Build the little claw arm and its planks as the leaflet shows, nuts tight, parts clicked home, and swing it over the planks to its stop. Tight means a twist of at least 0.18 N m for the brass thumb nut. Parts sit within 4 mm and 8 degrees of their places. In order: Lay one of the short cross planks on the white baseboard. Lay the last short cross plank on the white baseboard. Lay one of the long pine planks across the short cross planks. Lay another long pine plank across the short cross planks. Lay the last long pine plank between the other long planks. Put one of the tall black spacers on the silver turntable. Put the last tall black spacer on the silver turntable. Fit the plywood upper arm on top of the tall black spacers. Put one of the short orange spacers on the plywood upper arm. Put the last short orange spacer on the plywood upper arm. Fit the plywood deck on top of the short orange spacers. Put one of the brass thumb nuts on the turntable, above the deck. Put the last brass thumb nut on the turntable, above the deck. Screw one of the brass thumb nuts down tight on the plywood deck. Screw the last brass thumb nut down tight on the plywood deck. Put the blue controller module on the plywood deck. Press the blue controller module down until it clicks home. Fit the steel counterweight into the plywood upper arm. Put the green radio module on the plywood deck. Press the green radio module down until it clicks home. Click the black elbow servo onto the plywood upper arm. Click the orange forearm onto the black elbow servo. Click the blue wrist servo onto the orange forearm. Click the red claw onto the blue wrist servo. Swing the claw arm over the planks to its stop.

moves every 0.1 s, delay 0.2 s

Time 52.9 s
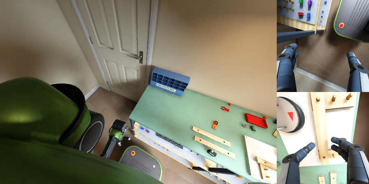C553 R712673243502600499454500411042t500470646i512529646m488529646e616635221 L467718296508597524469526409126t500575645i512426647m488426647e441643218

R436498526
R436499525
R436499526
R436499526500500502500
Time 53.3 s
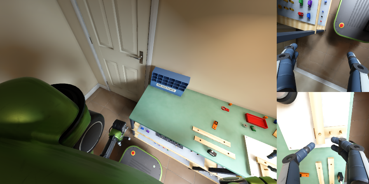C553 R691670252502600499454500411042t500470646i512529646m488529646e600646223 L467718296508597524469526409126t500575645i512426647m488426647e441643218

R436500526
R436500526
R437501525501500501500
R438506525
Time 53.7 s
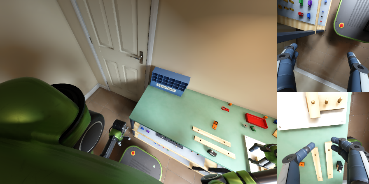C553 R669670260501600498454499411042t500470646i512529646m488529646e584652224 L467718296508597524469526409126t500575645i512426647m488426647e441643218

R442513523
R456522517
R473526510
R489520504
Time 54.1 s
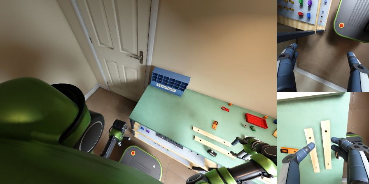C553 R651672268501600499454500411042t500470646i512529646m488529646e572656222 L467718296508597524469526409126t500575645i512426647m488426647e441643218

R496511501
hold
hold
hold
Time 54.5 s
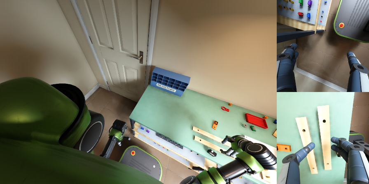C553 R644679271500600499454499411042t500470646i512529646m488529646e565657220 L467718296508597524469526409126t500575645i512426647m488426647e441643218

Rt500496500i500504500m500504501
hold
Ri500503500
Rt500498500
R500501499
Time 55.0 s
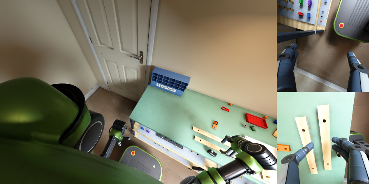C553 R644680271500600499454499411049t500467646i512533646m488532647e565657220 L467718296508597524469526409126t500575645i512426647m488426647e441643218

R501508495
R502517491501500500500
R501522490
R501521493
R499517496
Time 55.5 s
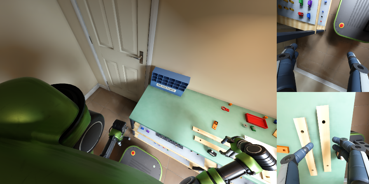C553 R645683269500600500454500411049t500466646i512533646m488533647e563657219 L467718296508597524469526409126t500575645i512426647m488426647e441643218

R499513499
R499508499
R500504500
hold
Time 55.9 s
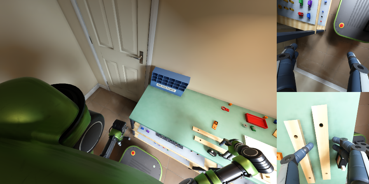C553 R645689268500600500454500411049t500466646i512533646m488533647e561657218 L467718296508597524469526409126t500575645i512426647m488426647e441643218

Rt500504500i500496500m500495500
Rt500505500i500495500
Rt500505500m500494500
Rt500505500i500495500m500494500
Rt500505500i500495500m500494500
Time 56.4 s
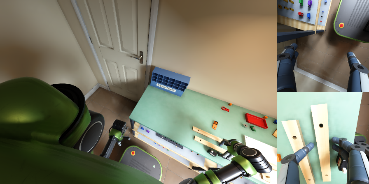C553 R645690268500600500454500411043t500469646i512529646m488530647e562657218 L467718296508597524469526409126t500575645i512426647m488426647e441643218

Rt500505500i500495500m500494500
Rt500505500i500495500m500494500
Rt500505500i500495500m500494500
Rt500503500i500495500m500494500
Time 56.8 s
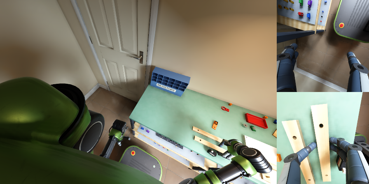C553 R645690268500600500454500411032t500475646i512524646m488525647e561657218 L467718296508597524469526409126t500575645i512426647m488426647e441643218

Rt500504499i500498500m500496499
Rt500511496i500493498m500492497
Rt500518493i500488496m500487495
Rt500519492i500486495m500485495
Ri500485495
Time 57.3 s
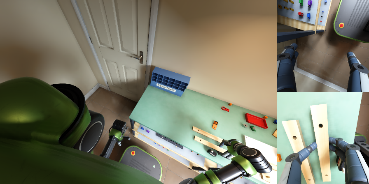C553 R645690268500600500454500411027t500478645i512522647m488522647e561657218 L467718296508597524469526409126t500575645i512426647m488426647e441643218

Rm500484495
Rt500517494
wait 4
R500501499
hold
hold
R500485499
R502470498
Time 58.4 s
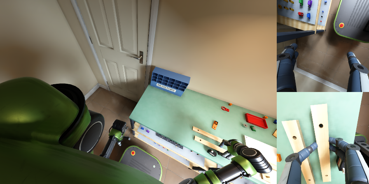C553 R645690268500600500454500411026t500479645i512522647m488522647e562657218 L467718296508597524469526409126t500575645i512426647m488426647e441643218

R512455492
R523452485
R536460475
R545471469
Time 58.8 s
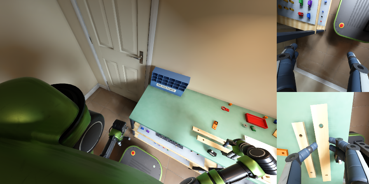C553 R649678266500600500454501411026t500479645i512522647m488522647e567657220 L467718296508597524469526409126t500575645i512426647m488426647e441643218

R551483465
R553490464
R554495463
R554498463
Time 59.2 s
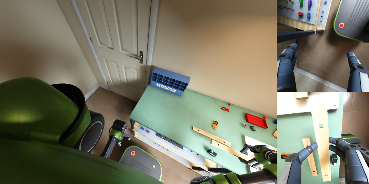C553 R665670255500600501454500411026t500479645i512522647m488522647e582653221 L467718296508597524469526409126t500575645i512426647m488426647e441643218

R554499463
R554499463499501500500
R553498463
R553498463
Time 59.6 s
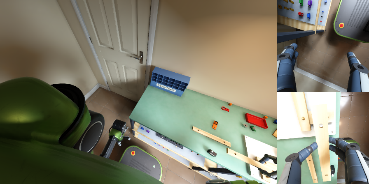C553 R684670242499600500454500411026t500479645i512522647m488522647e597647219 L467718296508597524469526409126t500575645i512426647m488426647e441643218

R553498463500500499500
R554498464
R554499464
R552500464
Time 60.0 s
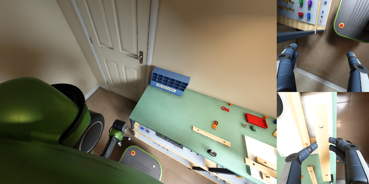C553 R700670231499600500454499411026t500479645i512522647m488522647e608641216 L467718296508597524469526409126t500575645i512426647m488426647e441643218

R543504469
R533506477
R519505487
R508502495
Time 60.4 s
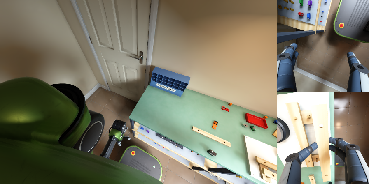C553 R719672219499600500454499411026t500479645i512522647m488522647e626625210 L467718296508597524469526409126t500575645i512426647m488426647e441643218

hold
hold
hold
hold
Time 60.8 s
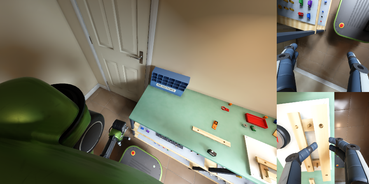C553 R721672217499600500454500411026t500479645i512522647m488522647e627623209 L467718296508597524469526409126t500575645i512426647m488426647e441643218

Ri500484494
R498498500
hold
hold
hold
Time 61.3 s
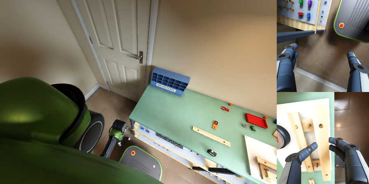C553 R721672218500600500454500411026t500479645i512522646m488522647e627623209 L467718296508597524469526409126t500575645i512426647m488426647e441643218

R498504500500500501500
R498510501501500502500
R498512501
R499510501
